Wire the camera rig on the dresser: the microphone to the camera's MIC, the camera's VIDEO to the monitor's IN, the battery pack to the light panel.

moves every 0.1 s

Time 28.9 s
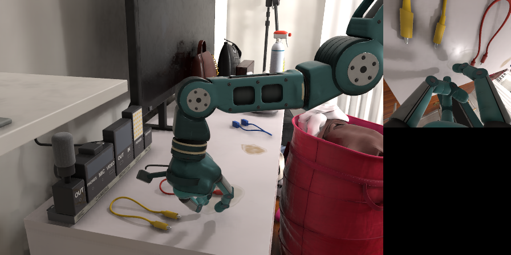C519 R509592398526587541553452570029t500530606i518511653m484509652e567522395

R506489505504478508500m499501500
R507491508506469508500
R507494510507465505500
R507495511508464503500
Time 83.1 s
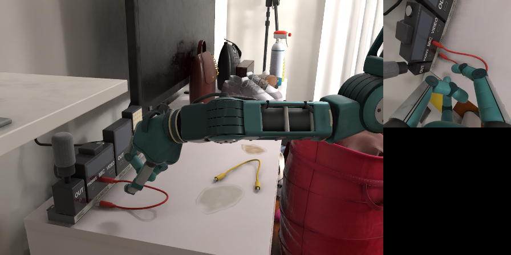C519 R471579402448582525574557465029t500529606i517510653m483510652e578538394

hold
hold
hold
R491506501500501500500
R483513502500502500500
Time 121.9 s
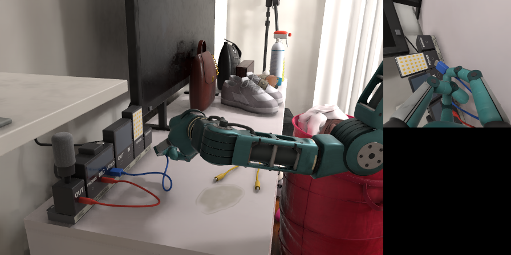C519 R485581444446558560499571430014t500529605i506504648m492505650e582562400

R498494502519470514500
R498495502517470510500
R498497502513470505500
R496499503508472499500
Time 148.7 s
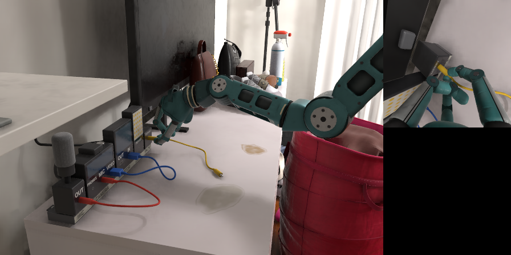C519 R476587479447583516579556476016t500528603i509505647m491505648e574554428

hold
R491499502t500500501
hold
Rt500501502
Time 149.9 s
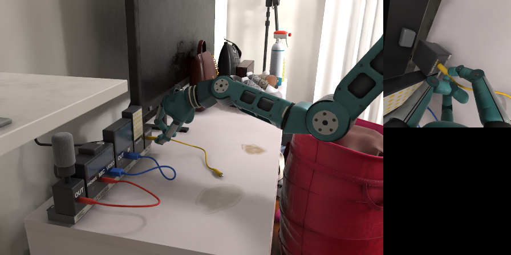C519 R476587479445582517579557477017t500529605i509505648m491505648e576555427

hold
Rt500500501
Ri506504499m494504499
hold
Rt500500497
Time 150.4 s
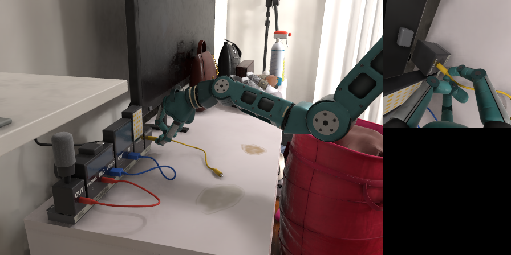C519 R477587479446582517579557477021t500529606i512507647m488507647e576555427

Ri508504500m492504500
R500500500i505503503m495503503
Ri501501503m499501503
Ri497498502m502499502
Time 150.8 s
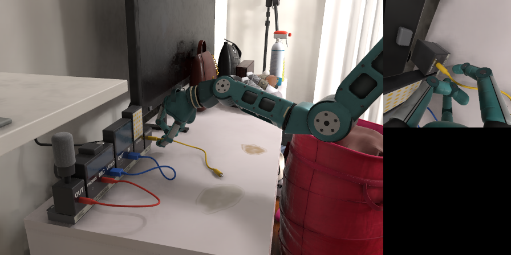C519 R477587479446582517579557477031t500529603i519511649m482511650e576555426

Rt500500501i498499502m502499502
Ri500500502m500500502
Rt500500502
Rt500500502i500500501
Rt500501503i500500501
hold
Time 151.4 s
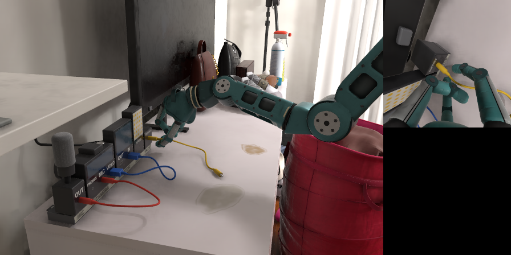C519 R477587478446582517579557477030t500529606i517510652m483510652e576555426

R501497499
R503491499
R507484497500499500500
R513479493500498500500
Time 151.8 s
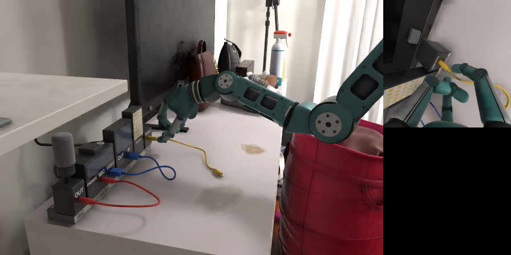C519 R479582477445582516579557477030t500530607i517510653m483510652e577556426

R523480487500494500500
R535486480500487500500
R543492476499482500500
R548497473499479500500
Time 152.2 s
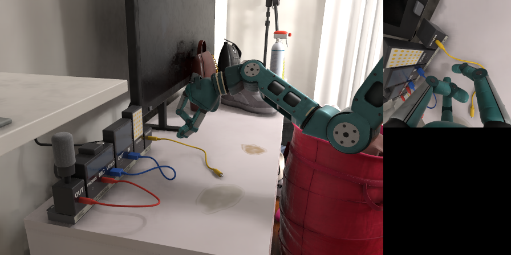C519 R494577469443582506582557493030t500530607i517510653m483510652e586561423

R549501471499479500500
R546505469500480500500
R543509469500481500500
R541513469499483500500
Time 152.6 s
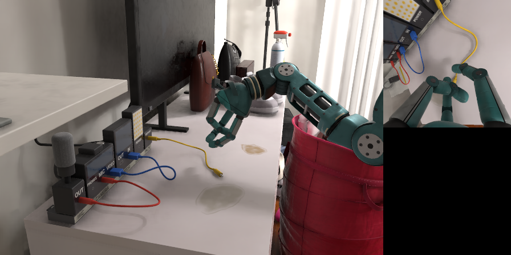C519 R513579455443582490580557516030t500530607i517510653m483510652e598565417

R537515471499485500500
R530515475499488500500
R521515480499491499500
R513516484499495499500
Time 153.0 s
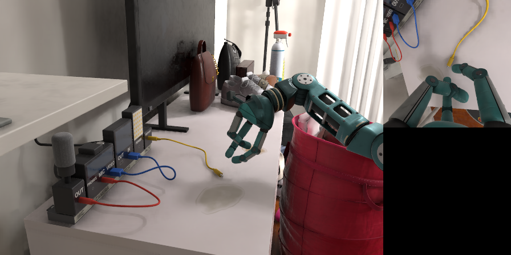C519 R525586445446582481577557527030t500530607i517510653m483510652e606567409

R508516487500497500500
R506515488500498500500
R505510491
R503505496
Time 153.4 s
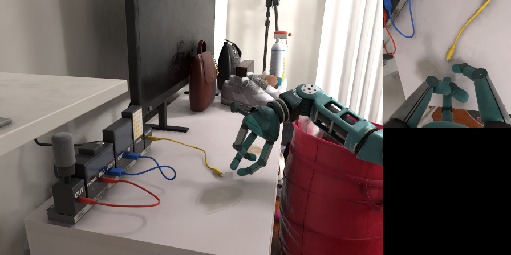C519 R527591441446582480577557529030t500530607i517510653m483510652e609567405

hold
hold
R499500500
R497502499500499500500
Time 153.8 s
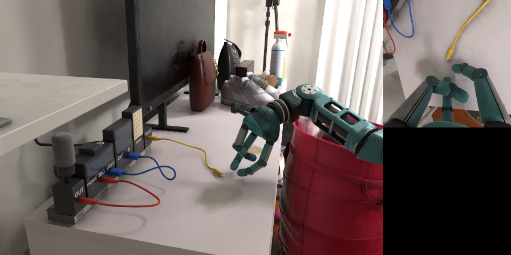C519 R527591441446582480577557529030t500530607i517510653m483510652e609567405

R493506497
R489509496500501500500
R487508494500503500500
R485504493500505500500
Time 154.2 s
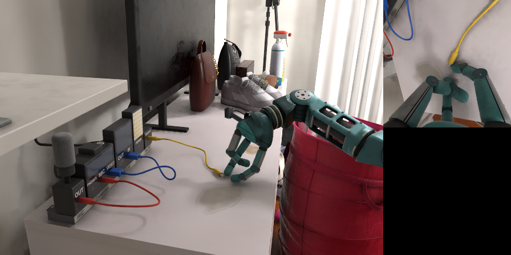C519 R522594439446582481577557527030t500530607i517510653m483510652e609567405

R484501492500508500500
R484500492500511500500
R484500494500514500500
R484500497500516500500
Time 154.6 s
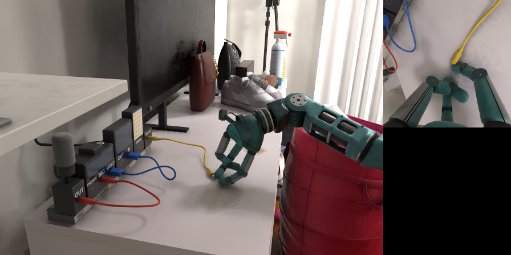C519 R515594437444582490581557513030t500530607i517510652m483510652e611567402

R484500500500515501500
R486499502500513501500
R490496503500509501500
R496492505500502500500
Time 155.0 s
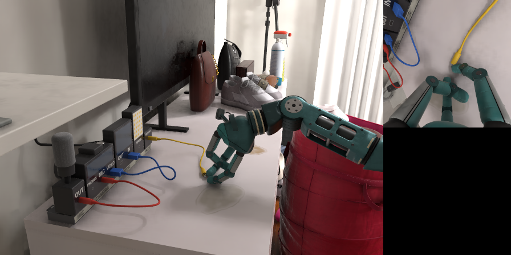C519 R510593438443582499582557500030t500530607i517510652m483510652e612567401

R504487507500492500500
R510485509500486500500
R511486510501484500500
R510490509500485500500
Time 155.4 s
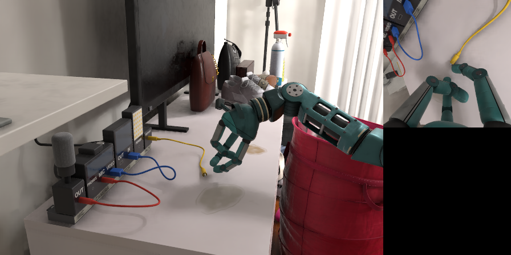C519 R514588441444582489580557516030t500530607i517510653m483510652e608567405

R507494508500489500500
R504498505500494500500
hold
hold
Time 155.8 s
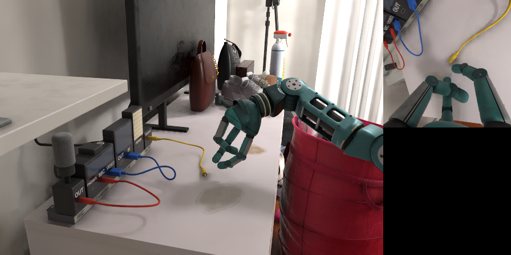C519 R516587443445582485579557522030t500530607i517510653m483510652e605567409

hold
R499507496500501500500
R498515492500503500500
R493518490500504500500
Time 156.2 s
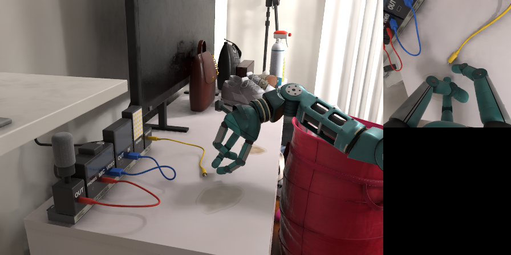C519 R515591440444582486579557520030t500530607i517510653m483510652e606567407

R488516493500504500500
R482510498500504500500
R478504501500504500500
R475500503500504500500
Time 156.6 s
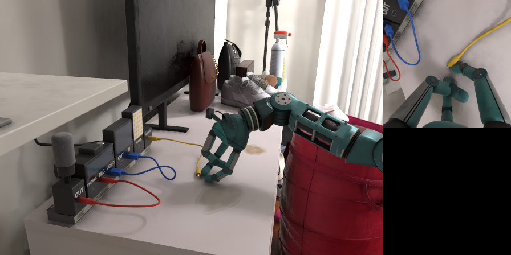C519 R507594440444582489581557516030t500530607i517510653m483510652e605567407

R475500503500505500500
R476499504500505500500
R478499505500505500500
R481499505500504501500
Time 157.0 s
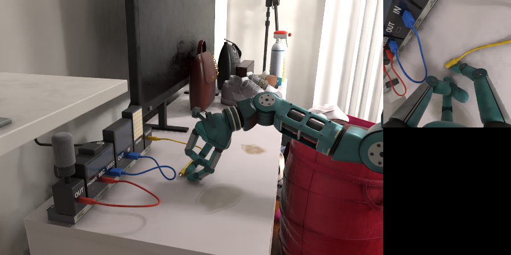C519 R497594442443582493582557510030t500530607i517510652m483510652e599566410

R484500504501503501500
R488500504501503500500
R490500503500503500500
hold
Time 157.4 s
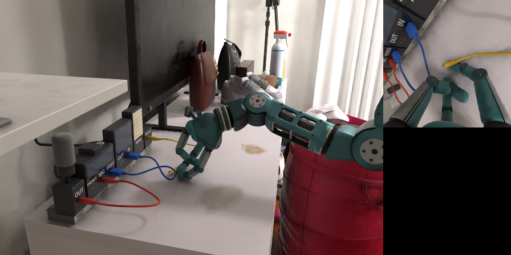C519 R492594443443582495582557507030t500530607i517510652m483510652e595565412

R498500500
hold
hold
hold
R502494501500497500500
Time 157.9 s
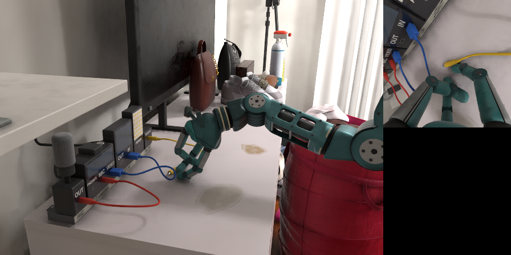C519 R492594443443582495582557507030t500530607i517510652m483510652e594565412

R504488502500493500500
R503484508500481498500
R500485513501469496500
R497489518502462496500
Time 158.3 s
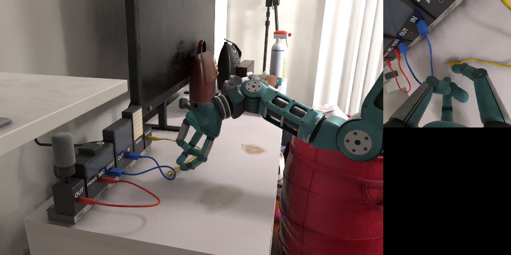C519 R493589446448583482579555528030t500530607i517510652m483510652e588562420

R495495518502460496500
R495498516502464496500
R496499513502470497500
R498500507501480498500
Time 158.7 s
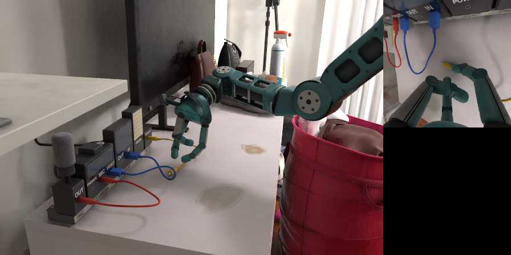C519 R491588452466586462557550565030t500530607i517510652m483510652e569545440

R499501504501489499500
R500502501501495499500
hold
hold
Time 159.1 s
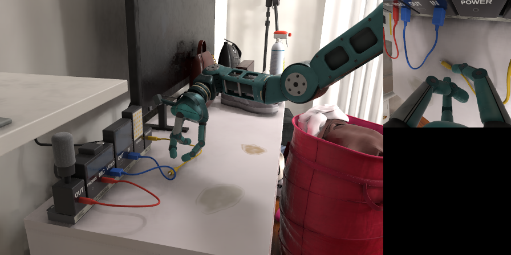C519 R491588453472587460550549571030t500530607i517510652m483510652e565539444

hold
R498509498500496500500
R497516496499493500500
R497516496499495500500
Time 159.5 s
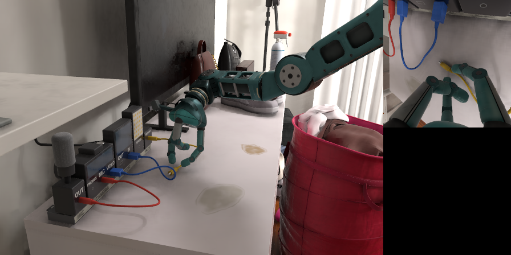C519 R491592451474587457546550574030t500530607i517510652m483510652e562535446

R498512497
R500509498
R500506499
R501505500500500500500m500500501
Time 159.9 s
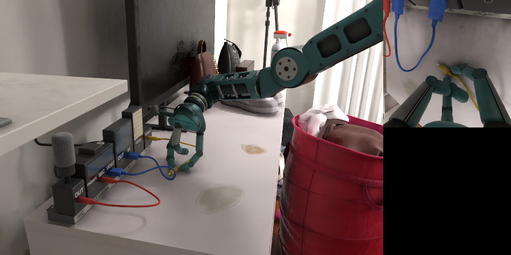C519 R490595451474587457545550574029t500530607i516509652m483510652e559531448

R501505499i502501502m500500502
Ri503502502
Ri504502503m498501503
Ri494496501m506496501
Ri487493494m513492493
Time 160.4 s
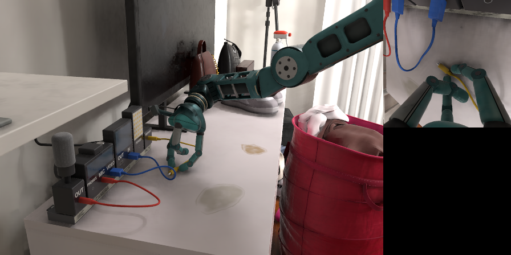C519 R490594451474587457545550574026t500530607i515509653m486508653e559531448

Ri488493493
Ri496497496m505497495
Ri500501500m505498497
Ri500501501
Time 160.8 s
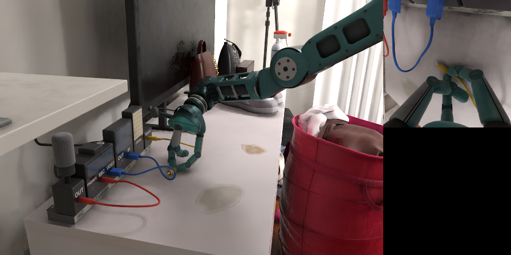C519 R490596451474587457545550574017t500530607i509505649m492505649e559531448

Rt500499497i501501501
Rt500499498m505497497
Rt500499497i502500501m504497497
Ri503500501m504496497
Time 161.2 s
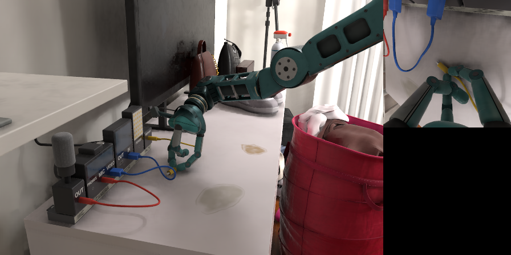C519 R490596451474587457545550574016t500529604i510506650m493504649e559531448

Ri504500501m504496497
Rt500500501i504500502m503496498
Ri505500502m502496498
Rt500500502i505500503m501497499
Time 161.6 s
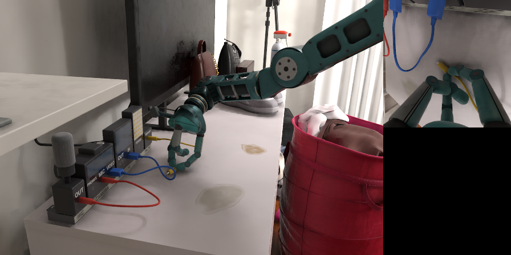C519 R490596451474587457545550574015t500529604i510506650m494504648e559531448

Rt500500502i506499503m500497499
Rt500500501i507499503m500497499
R499499501t500500498i508499503m499497500
R500495501500501500500t500500497i509499503m499497500
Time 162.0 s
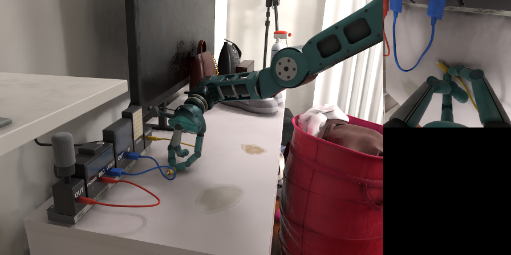C519 R490595451474587457545550574016t500529605i511506651m494504648e559531448

R500490503500504500500i509499503m499496500
R500485504499507501500i488493493m512493491
R500483505499509501500
R500486505498509501500t500500501
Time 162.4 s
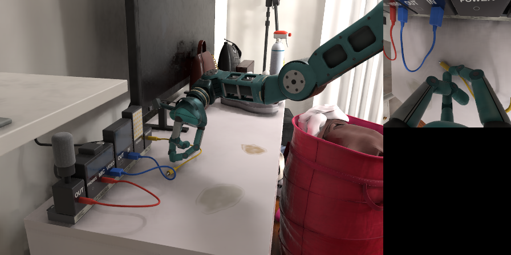C519 R490590453470586459551551569011t500529603i510506650m500500644e565539444

R500490504498508501500
R500494503499506501500t500500502
Rt500500502
R500499500
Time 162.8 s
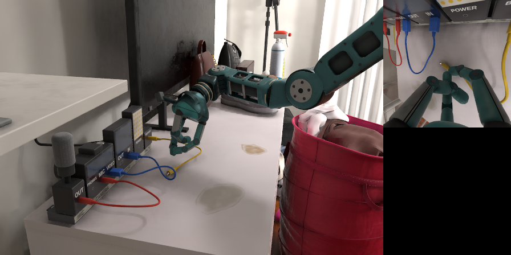C519 R490587454465585461556553564011t500529605i510506650m500500644e568542443

Rt500500498
hold
Ri500500501m500500502
Ri507504503m487507508
Rm488507507
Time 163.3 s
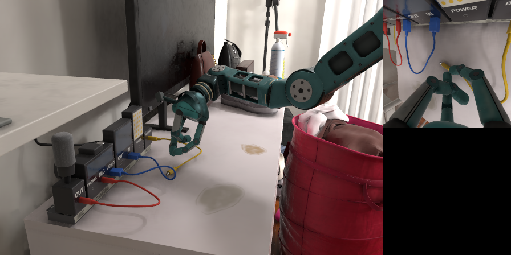C519 R490587454465585460556553564017t500529603i513508652m495503649e568542443

Rt500500501i505503501m489506505
Rm491505502
Rt500500502
Rt500500502
